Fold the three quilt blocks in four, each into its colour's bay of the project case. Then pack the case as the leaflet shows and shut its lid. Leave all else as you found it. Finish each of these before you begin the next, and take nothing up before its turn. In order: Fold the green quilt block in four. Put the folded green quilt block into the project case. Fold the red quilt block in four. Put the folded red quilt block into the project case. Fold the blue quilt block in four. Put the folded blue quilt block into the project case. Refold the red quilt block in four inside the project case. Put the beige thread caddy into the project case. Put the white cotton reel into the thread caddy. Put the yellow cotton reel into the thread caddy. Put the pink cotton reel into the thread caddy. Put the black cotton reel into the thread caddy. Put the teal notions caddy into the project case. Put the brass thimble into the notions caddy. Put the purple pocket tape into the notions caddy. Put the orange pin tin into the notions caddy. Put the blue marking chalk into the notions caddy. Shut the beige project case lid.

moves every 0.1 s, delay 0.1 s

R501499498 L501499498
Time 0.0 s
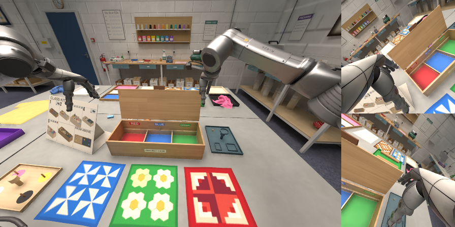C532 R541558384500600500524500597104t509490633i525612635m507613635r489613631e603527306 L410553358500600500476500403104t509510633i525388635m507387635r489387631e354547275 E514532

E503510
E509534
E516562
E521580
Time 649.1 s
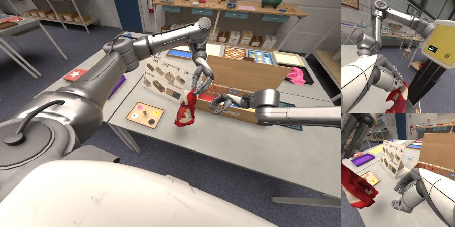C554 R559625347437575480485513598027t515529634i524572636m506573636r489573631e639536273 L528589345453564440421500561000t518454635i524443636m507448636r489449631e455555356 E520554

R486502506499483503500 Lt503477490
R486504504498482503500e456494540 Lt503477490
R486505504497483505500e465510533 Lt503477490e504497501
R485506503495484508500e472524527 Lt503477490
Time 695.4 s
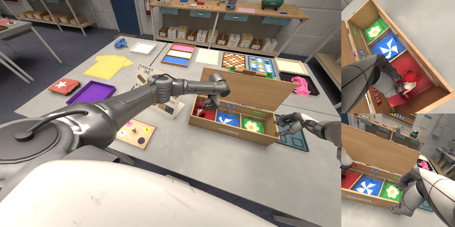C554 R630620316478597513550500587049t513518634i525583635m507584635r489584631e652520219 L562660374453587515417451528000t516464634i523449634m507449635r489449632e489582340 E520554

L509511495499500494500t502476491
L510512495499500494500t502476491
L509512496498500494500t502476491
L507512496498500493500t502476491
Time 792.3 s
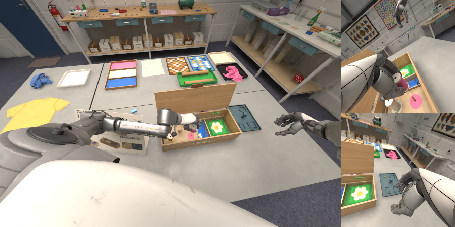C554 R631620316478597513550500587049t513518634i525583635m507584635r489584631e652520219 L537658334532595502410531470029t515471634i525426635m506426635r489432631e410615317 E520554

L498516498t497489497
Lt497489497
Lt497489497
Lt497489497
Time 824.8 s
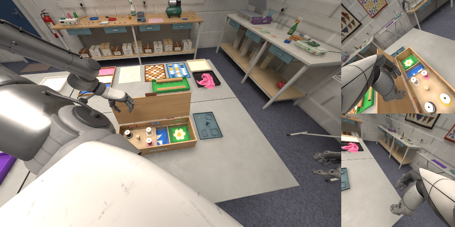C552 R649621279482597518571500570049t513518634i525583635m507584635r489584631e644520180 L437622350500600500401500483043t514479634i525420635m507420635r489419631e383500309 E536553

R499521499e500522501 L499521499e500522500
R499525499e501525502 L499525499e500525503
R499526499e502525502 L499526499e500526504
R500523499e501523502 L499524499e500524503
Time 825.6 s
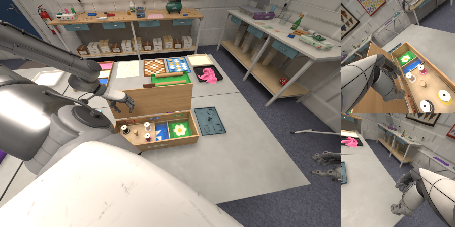C552 R649622279482597518571500570049t513518634i525583635m507584635r489584631e644520180 L437623350500600500401500483043t514479634i525420635m507420635r489419631e383500310 E536553

R500518499e500520500 L500518499e501520499
R500514499e499518499 L499514499e501518497
R499507499 L499507499e500510497
Le500504500
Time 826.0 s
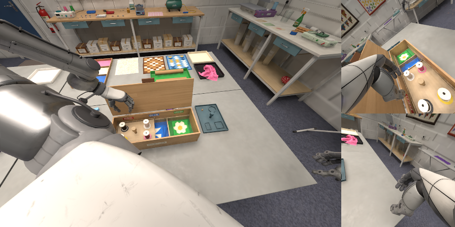C552 R649620279482597518571500570049t513518634i525583635m507584635r489584631e644520180 L437621350500600500401500483043t514479634i525420635m507420635r489419631e383499309 E536553

hold
hold
R500500499
Rt500501500m500499500r500499500
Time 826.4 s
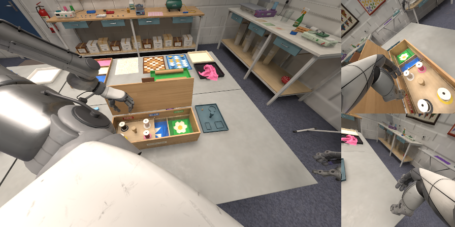C552 R649620279482597518571500570049t513518634i525583635m507584635r489584631e644520180 L437621350500600500401500483043t514479634i525420635m507420635r489419631e383499309 E536553

R496500506i500499500
R490500517499499499500e506504518
R484500529498499498500e509509529
R480500536498499498500e510513535
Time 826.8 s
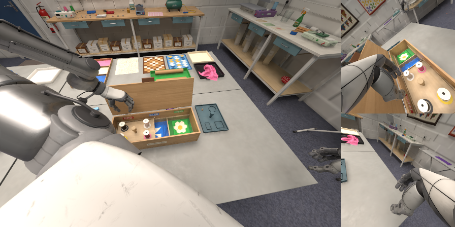C552 R646620284482597517571500571048t513519634i525583635m507583635r489583631e645521183 L437621350500600500401500483043t514479634i525420635m507420635r489419631e383499309 E536553

R477500539498498498500e509512540
R476501539499498497500e507508545
R475502539499498497500
R475503538498498498500
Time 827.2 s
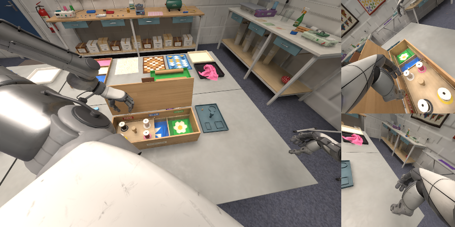C552 R637621301485598514569500572047t513519634i525582635m507583635r489583631e649525199 L437621350500600500401500483043t514479634i525420635m507420635r489419631e383499308 E536553

R475503538498498498500
R475503537499499497500e495502551
R475503537499499497500
R475504536498498497500
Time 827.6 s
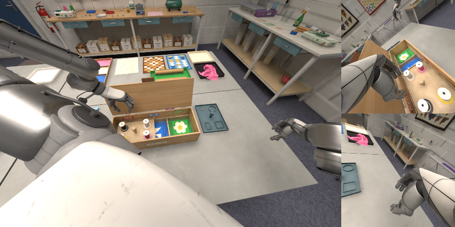C552 R626623317488599510567500574047t513519634i525582635m507583635r489583631e648527221 L437621350500600500401500483043t514479634i525420635m507420635r489419631e383499308 E536553

R475504536498498498500e486503549
R475504536499498498500e484503547
R474504535499499497500e481504547
R473504535499499497500e480505544
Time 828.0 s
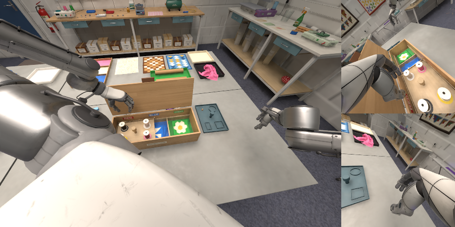C553 R615625333491599507565501576047t513519634i525582635m507583635r489583631e642528241 L437621350500600500401500483043t514479634i525420635m507420635r489419631e383499308 E536553

R472505535499498498500e477505543
R470506536499498498500
R468506537499499497500
R467507537499499497500e467509543
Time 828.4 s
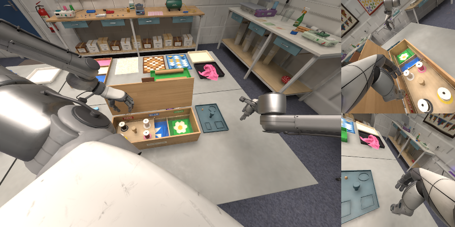C553 R603628349494600504564501577047t513519634i525582635m507583635r489583631e633529260 L437621350500600500401500483043t514479634i525420635m507420635r489419631e383499308 E536553

R467508535499498498500
R468509534499498498500
R471511531499499497500e465516533
R474513528499499497500e465515529
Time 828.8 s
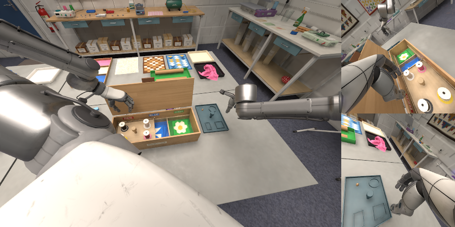C553 R589632365497600501562501578047t513519634i525582635m507583635r489583631e619534277 L437621349500600500401500483043t514479634i525420635m507420635r489419631e383499308 E536553

R478517525499499498500e469521524
R482522521500499499500e474527519
R488525515e479527513
R493527509e483527510
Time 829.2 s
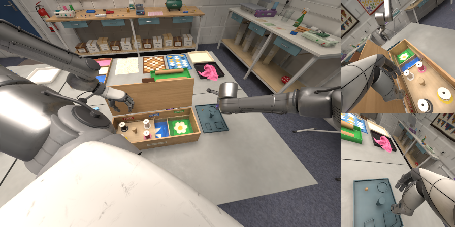C553 R580641375499600499561501579047t513519634i525582635m507583635r489583631e606542287 L437621349500600500401500483043t514479634i525420635m507420635r489419631e384499308 E536553

R497518504501500499500
hold
hold
hold
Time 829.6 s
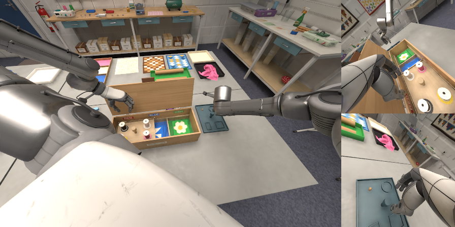C553 R578647377500600499561500579047t513519634i525582635m507583635r489583631e601549290 L437621349500600500401500483043t514479634i525420635m507420635r489419631e384499307 E536553

hold
hold
R501500498
R503500498
hold
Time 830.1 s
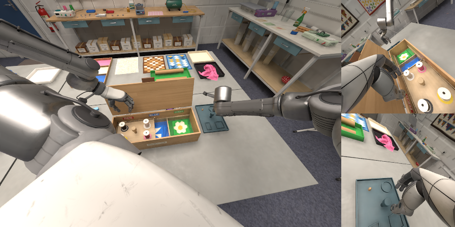C553 R579647377500600500561500579047t513519634i525582635m507583635r489583631e601549290 L437621349500600500401500483043t514479634i525420635m507420635r489419631e384499308 E536553

hold
R500499498
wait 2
R500503498
R500508498
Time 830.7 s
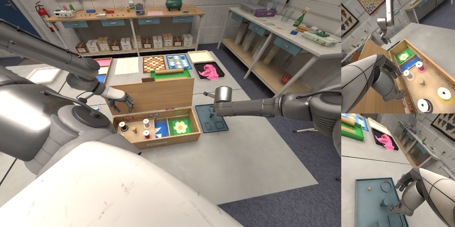C553 R579647377500600500561500579047t513519634i525582635m507583635r489583631e601549290 L437621349500600500401500483043t514479634i525420635m507420635r489419631e384499308 E536553

R500513498
R500516498
R500518498
R500518499
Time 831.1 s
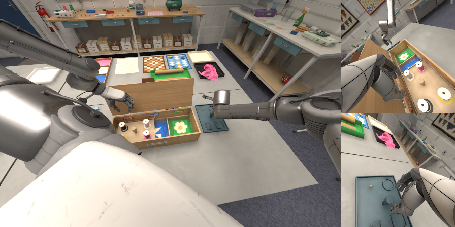C553 R579654377500600500561500579047t513519634i525582635m507583635r489583631e601554290 L437621349500600500401500483043t514479634i525420635m507420635r489419631e384499308 E536553

R499518499e491515502
R500518499
R500515499
R499511498
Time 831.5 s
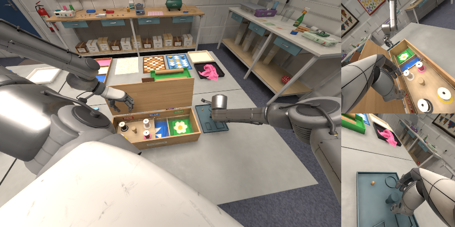C553 R579662377500600499561501579047t513519634i525582635m507583635r489583631e598560290 L437621349500600500401500483043t514479634i525420635m507420635r489419631e384499307 E536553

R500506498
hold
hold
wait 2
Rt500502500i500498500m500497500r500497500
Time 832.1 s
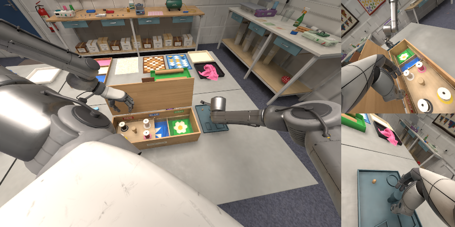C553 R579664377500600500561500579047t513519634i525582635m507583635r489583631e597564290 L437621349500600500401500483043t514479634i525420635m507420635r489419631e384499308 E536553

Rt501506500i500494500m500494500r500494500
Rt501509500i500491500m500491500r500491500
Rt502510500i500490500m500490500r500490500
Rm500496500r500495500
Rt500503499i500499500r500496500
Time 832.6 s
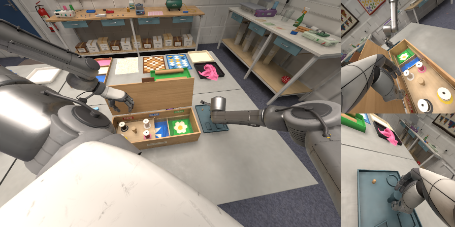C553 R579664377500600500561500579030t515528634i525573635m507573635r489574631e597564290 L437621349500600500401500483043t514479634i525420635m507420635r489419631e384499308 E536553

Rt500508498i500498499m500499499
Rt501515496i499494498m500497499r500498500
Rt501514496m500497499
Rt500509498i499493499m500497500r500498500
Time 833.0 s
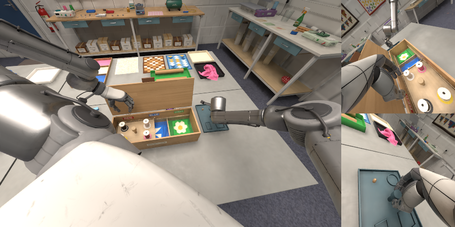C553 R579664377500600500561500579021t516533633i525571635m507571635r489570631e597564290 L437621349500600500401500483043t514479634i525420635m507420635r489419631e384499308 E536553

Rt500509498i499492498m500497499r500497500
Rt500509498i499491498m500496499r500497500
Rt500511497i499490497r500497500
Rt500511497
Rt500512497
Rt500512497
Rt500512497
Rt500512496
Rt500512496
Rt500511496
Rt500511497
Rt500511497
R500499498t500512497
Rt500512497
Rt500512497
R500499498t500511497
Rt500511497
Rt500511496
Rt500511496
Rt499511497
Rt499511497
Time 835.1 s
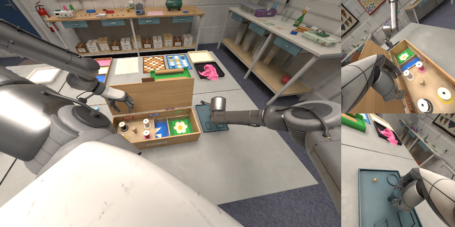C553 R579664377500600500561500579020t516534633i525570635m507569635r489565631e597564290 L437621349500600500401500483043t514479634i525420635m507420635r489419631e384499307 E536553

R500492498t499512497
R500483498t499512497
R500473498t500514496i499490497m500496499e504479502
R500468497t500516495i499488497e505475502
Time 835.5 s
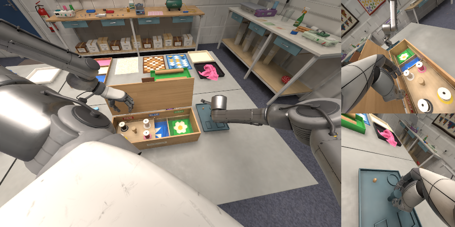C553 R579660377500600500561500579020t516534634i525570635m507569635r489565631e598561289 L437621349500600500401500483043t514479634i525420635m507420635r489419631e383499307 E536553

R501465494500499500500t500516495e509473499 L500499498
R504464489t500517495m500495499r500499500e513471496
R506465484500498500500t500517495i498486496e516469493
R507468480t500516495r500498500e517471490 Le500502503
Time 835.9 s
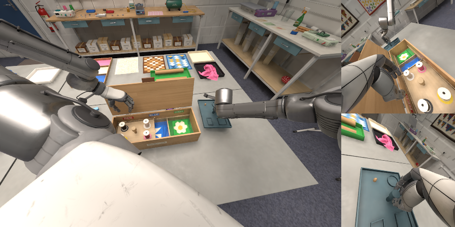C553 R580646374501600500560499580017t516535633i526571636m507566634r489564631e603549288 L437621349500600500401500483043t514479634i525420635m507420635r489419631e384499307 E536553

R506471478499498501500t500515495e517473488
R503475477499497501500t499513496i498488497m500501500
R500479476499494500500t499512496
R498482475499490500500t499511497i498489497
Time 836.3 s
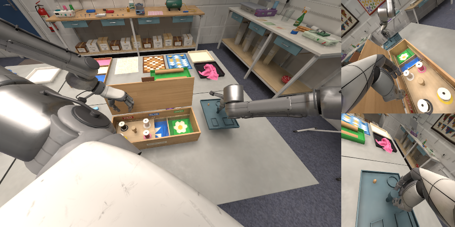C553 R581634365500600500556500583016t516536633i525571636m507565634r489563631e611537283 L437620349500600500401500483043t514479634i525420635m507420635r489419631e383499307 E536553

R496485475499488500500t499509498i498488497m500499500
R495487473500487501500t499508498e515486485
R493489473500487501500t499508497i499490497
R492490473499487500500t499507498i499492498m500501500
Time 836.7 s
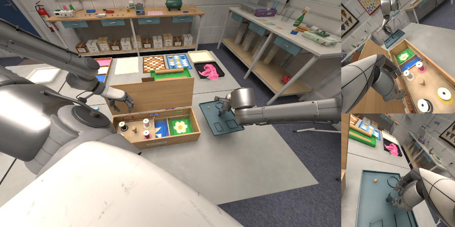C553 R579629355500600501541499591017t516534634i525570636m507564634r489563631e619530276 L437621349500600500401500483043t514479634i525420635m507420635r489419631e383499307 E536553

R491492475499487500500t499506498i499493498
R491493479500487501500t499507498
R489495482500486501500t499508498i499492498
R488497484499487500500t499510497i499491497m500499500e505495494
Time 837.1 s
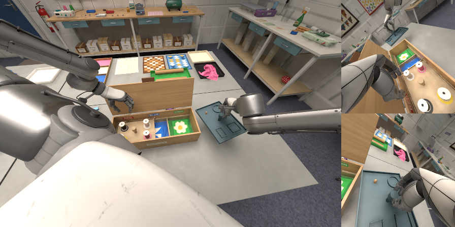C553 R575626346500600500523499597018t516533634i525570636m507565634r489563631e625527270 L437621350500600500401500483043t514479634i525420635m507420635r489419631e383499308 E536553

R486497485499487500500t499511497e502496497
R484497486500487501500t499511497i499490497e502496497
R482498486500487501500t499511497m500499500e500497499
R481498487500487500500t499511497
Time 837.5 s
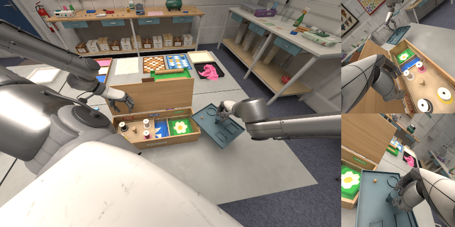C553 R568626340500600500503500600017t516534634i525570636m507564634r489563631e626526268 L437621350500600500401500483043t514479634i525420635m507420635r489419631e383499308 E536553

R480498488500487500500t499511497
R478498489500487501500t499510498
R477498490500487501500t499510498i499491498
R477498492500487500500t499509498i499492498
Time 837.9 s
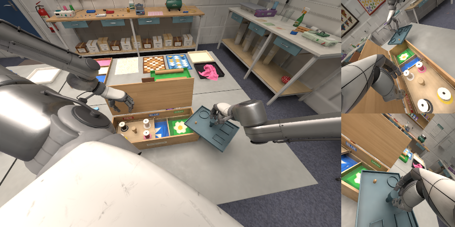C553 R559625336500600500483500599017t516534634i525570636m507564634r489563631e626526268 L437621350500600500401500483043t514479634i525420635m507420635r489419631e383499308 E536553

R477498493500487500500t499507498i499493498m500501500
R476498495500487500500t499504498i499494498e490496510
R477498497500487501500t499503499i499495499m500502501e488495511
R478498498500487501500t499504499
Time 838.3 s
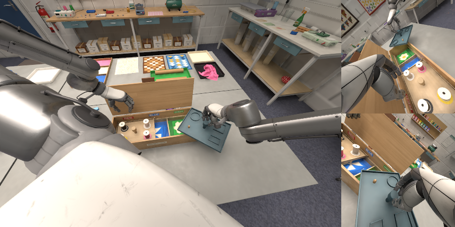C553 R549625333501600500464500593018t516533634i525570636m507565634r489563631e622525272 L437621350500600500401500483043t514479634i525420635m507420635r489419631e383499308 E536553

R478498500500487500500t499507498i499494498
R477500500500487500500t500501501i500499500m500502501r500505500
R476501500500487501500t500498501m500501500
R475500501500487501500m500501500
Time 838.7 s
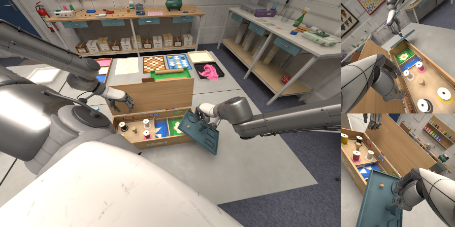C553 R539625334501600500447500585014t516536634i525566635m507567635r489565631e617524277 L437621350500600500401500483043t514479634i525420635m507420635r489419631e383499308 E536553

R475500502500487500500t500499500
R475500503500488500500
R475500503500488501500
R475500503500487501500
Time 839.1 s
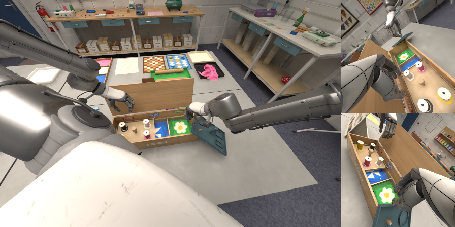C553 R528626335501600500432501573017t516534634i525567636m507567635r489568631e609523282 L437621350500600500401500483043t514479634i525420635m507420635r489419631e384499308 E536553

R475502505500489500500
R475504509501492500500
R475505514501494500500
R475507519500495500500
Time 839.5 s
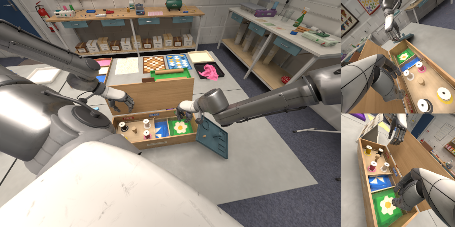C553 R517627339501600500422501562017t516534634i525567636m507567635r489568631e599522289 L437621350500600500401500483043t514479634i525420635m507420635r489419631e384499308 E536553

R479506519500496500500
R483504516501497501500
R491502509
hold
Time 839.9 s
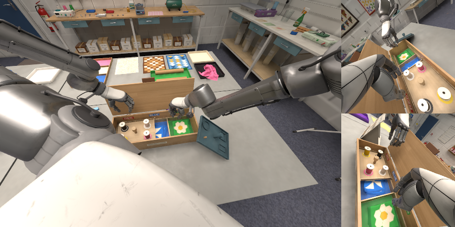C553 R509630347500600500418501557017t516534634i525567636m507567635r489568631e587524294 L438621349500600500401500483043t514479634i525420635m507420635r489419631e384499308 E536553

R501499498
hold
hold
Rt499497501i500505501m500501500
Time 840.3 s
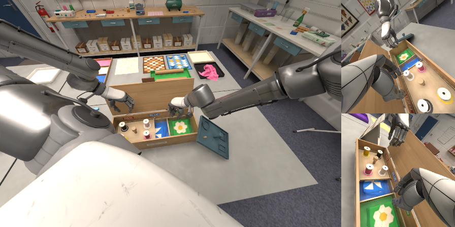C553 R508630347500600500418500557017t516534634i525567636m507567635r489568631e586525295 L437621349500600500401500483043t514479634i525420635m507420635r489419631e384499308 E536553

Rt497485502i501517503m500511502r500493496
Rt495470502i501533502m500527503r500476476
Rt494465499i500534499m500533502r500475456
Rt496474497i499523497m500531498r501489453
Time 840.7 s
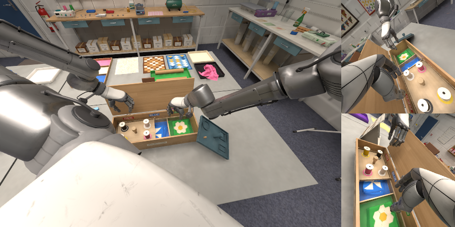C553 R508630347500600500418500558063t512511637i526594639m507587638r488549615e587525294 L438621349500600500401500483043t514479634i525420635m507420635r489419631e384499308 E536553

Rt498484496i500513497m500519497r501499470
Ri500506498m500510498
Rr500500494
Rt500503501i500501500m500500499
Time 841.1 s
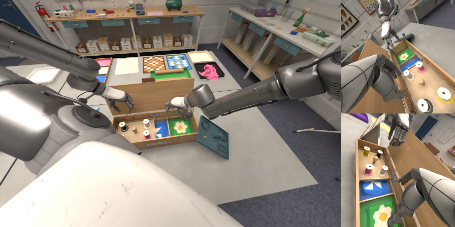C553 R508630347500600500418500558104t509490633i525610636m507612636r490543575e587525295 L437621349500600500401500483043t514479634i525420635m507420635r489419631e384499308 E536553

R507495497500503500500t501507501i500498500m500495500
R515491494499507501500t502510501i500495500m500492500
R524487492499512503500t502510500i500491500m500490500
R531485490499515504500t502509500i500491500m500490500
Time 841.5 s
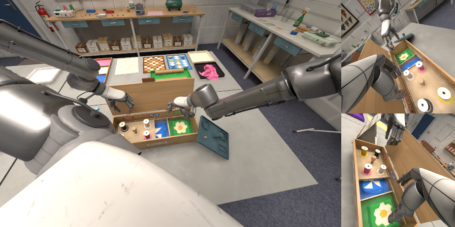C553 R513628346499600499423500563090t510499634i525606636m507606635r489543572e590524293 L438621349500600500401500483043t514479634i525420635m507420635r489419631e384499308 E536553

R535486489499516504500t502509500i500490500m500490500e537499480
R534487488499516504500t502510500i500490500m500490500e534498479
R534490488499517504500t502510500i500490500m500489500
R534492488499517504500t502510500i500490500m500489500
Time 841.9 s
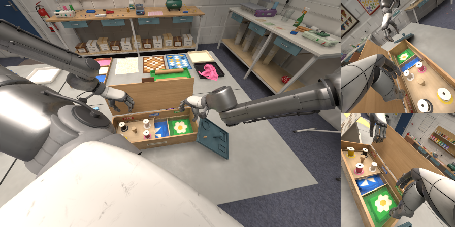C553 R527622342492600499440496580065t512511634i525592636m507592635r489543572e607524284 L437621349500600500401500483043t514479634i525420635m507420635r489419631e383499308 E536553

R535494488498516504500t500503500i500491500m500495500
R536495487498516504500t500502500i500496500m500495500
R538498486499515505500t500498500m500499500
R540501486499514507500t500504499i500497499m500497499r500500499e533516466
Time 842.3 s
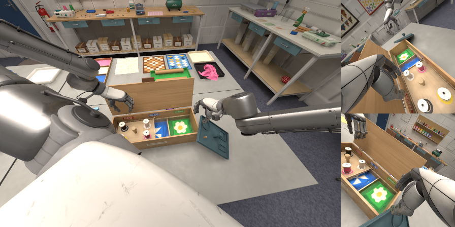C553 R542620337486599500462495592050t513517634i525583636m507583635r489543572e622527273 L437621350500600500401500483043t514479634i525420635m507420635r489419631e383499308 E536553

R546503484499514509500t500500499i500498500m500499500e534519459
R549504482499513511500t500501500i500499500
R552506481499513511500t500507500i500497500m500497500r500500499
R553508481499513511500t500500501i500501500m500499500r500500501
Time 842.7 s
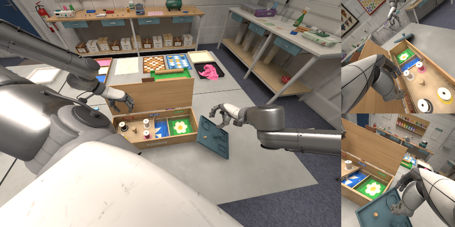C553 R561621331472596503483492598047t513518634i525581636m507582635r489543571e638536254 L437621350500600500401500483043t514479634i525420635m507420635r489419631e383499308 E536553

R551510482499513512500t500500501i500501500r500500501
R547512483499513512500t500498500m500501500
R539514486500512511500
R531515489500512511500
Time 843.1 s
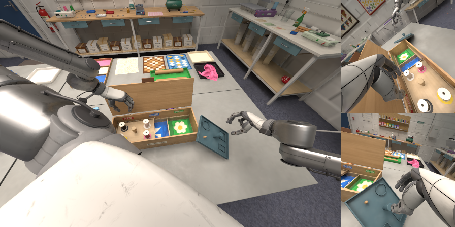C552 R581625325457590508503492600045t514520634i525581636m507581635r489543571e648546231 L437621350500600500401500483043t514479634i525420635m507420635r489419631e383500308 E536553

R516519493500511509500
R502524497500508506500e498534490
R490525501500504503500e495532502
R485524504
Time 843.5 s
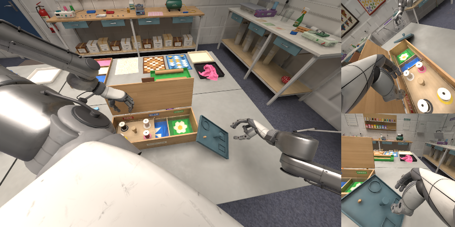C552 R586634323449585514518494598045t514520634i525581636m507581635r489543571e649559220 L437621350500600500401500483043t514479634i525420635m507420635r489419631e383500309 E536553

R487516503
hold
hold
R500499498
